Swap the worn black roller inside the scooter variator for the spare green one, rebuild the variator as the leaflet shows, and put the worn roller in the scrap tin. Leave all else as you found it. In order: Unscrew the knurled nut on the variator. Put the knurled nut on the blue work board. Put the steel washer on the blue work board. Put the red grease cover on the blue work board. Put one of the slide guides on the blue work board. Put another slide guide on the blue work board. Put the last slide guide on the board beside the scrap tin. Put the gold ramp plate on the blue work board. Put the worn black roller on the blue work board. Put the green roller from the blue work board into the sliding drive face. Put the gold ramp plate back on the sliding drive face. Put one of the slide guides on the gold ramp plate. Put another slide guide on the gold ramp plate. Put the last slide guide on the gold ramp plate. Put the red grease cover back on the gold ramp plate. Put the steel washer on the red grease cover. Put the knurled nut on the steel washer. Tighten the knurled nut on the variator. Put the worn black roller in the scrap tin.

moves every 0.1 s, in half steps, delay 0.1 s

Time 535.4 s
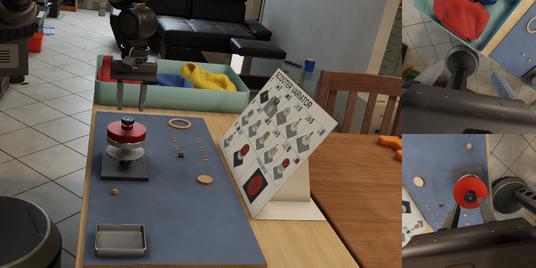C524 R471613533500600500402500480043e422523499 L421580659500600500552500415110e364495694

R548502529
R552502533500502500497
R554502537
R557504539500500498504
R559506541502500498500
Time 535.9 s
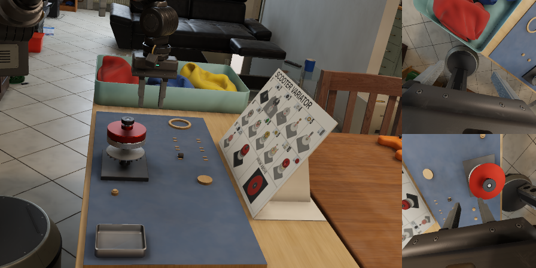C524 R484612541499600499402499481040e435521509 L421580659500600500552500415110e364495694

R561508541502502500497
R561510541
R557516541500500498497
R546532533
R532552524500502498500
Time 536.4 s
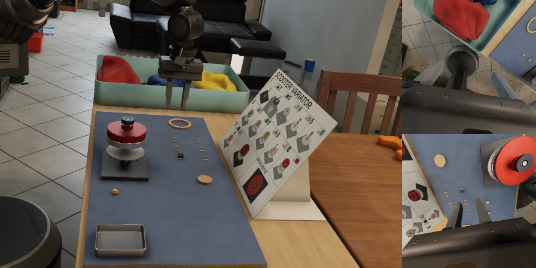C524 R500615552499600500402499482031e448522524 L421580659500600500552500415110e364495694

R520564512
R512568506
R510566506
R506560506502502498503
R504556504
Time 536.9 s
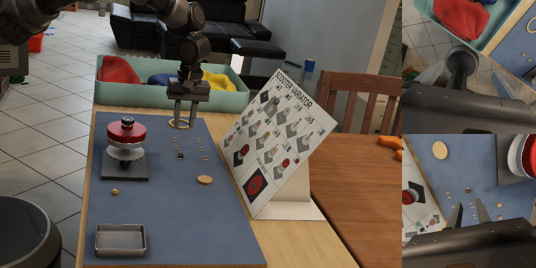C524 R506632556500600500402500483031e457531529 L421580659500600500552500415110e364495694

R502554500500500500500
R502550500
R500546502500500500503
R500540500500500500494
R500532498
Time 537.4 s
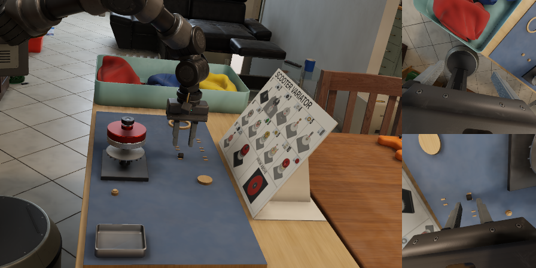C524 R507646556500600500401500483034e463539530 L421580659500600500552500415110e364495694

R498524500
R498518500
R500512500
R500508498
R500504498
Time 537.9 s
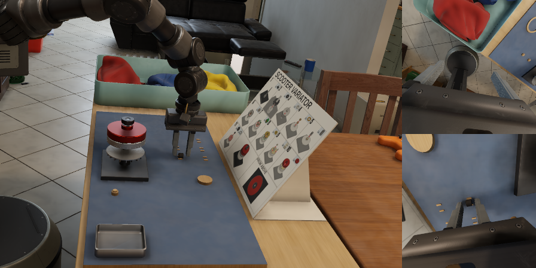C524 R506653556500600500401500483028e465543531 L421580659500600500552500415110e364495694

R500502500
R500500500
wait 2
R498500500500500500497
R498502498
hold
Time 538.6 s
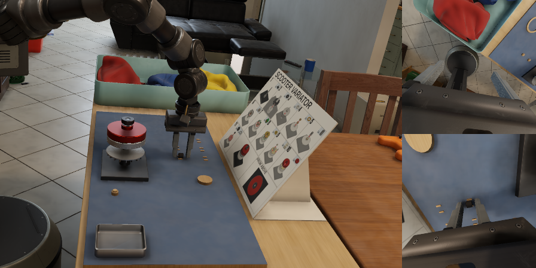C524 R506653556500600500401500483028e465543530 L421580659500600500552500415110e364495694

R500500500500500500497
hold
R500500500500500500497
R498500500
R498500500500500500497
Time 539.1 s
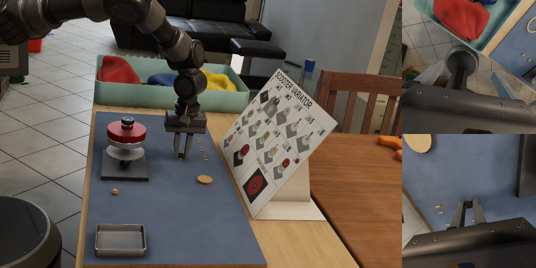C524 R506654555500600500401500483019e465544530 L421580659500600500552500415110e364495694

hold
R500498500500500500497
hold
R500500500500500498497
hold
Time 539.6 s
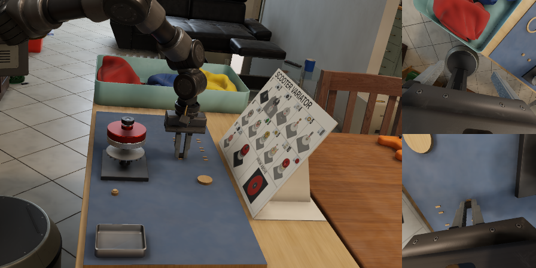C524 R506654555500600500401500483013e465544530 L421580659500600500552500415110e364495694

hold
hold
R500486500
R500472500
R498464502
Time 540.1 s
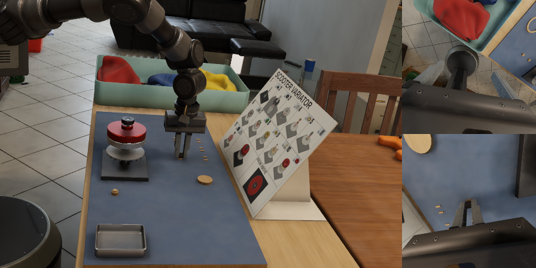C524 R506653555500600500401500483012e464543530 L421580659500600500552500415110e364495694

R498460500
R498456498
R498456498
R498452494
R498452486
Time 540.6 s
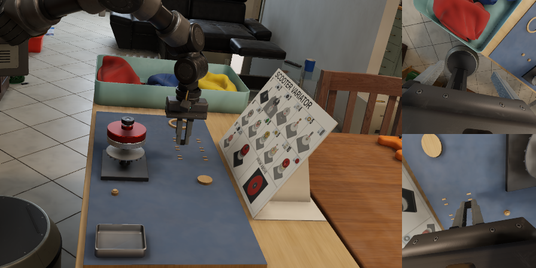C524 R506642555501600500401501483012e460537528 L421580659500600500552500415110e364495694

R496458468
R495468452
R495482442
R493494436
R491498432
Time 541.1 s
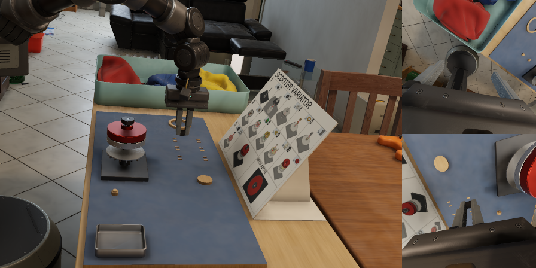C524 R505632546501600500401501483012e454532521 L421580659500600500552500415110e364495694

R491496432
R491496428
R491498424
R491498422e478502472
R489498422
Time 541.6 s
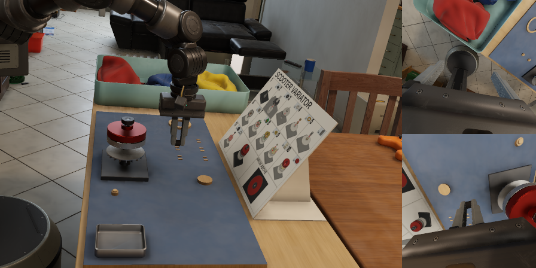C524 R502632526501600500401501483012e447534511 L421580659500600500552500415110e364495694

R489498424
R487498426
R485498426
R483500422
R479502422
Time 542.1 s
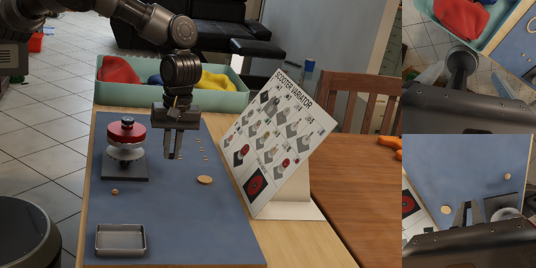C524 R499631506501600500401501483012e440535504 L421580659500600500552500415110e364495694

R475502424
R475504426
R475504426
R475504430
R475504432
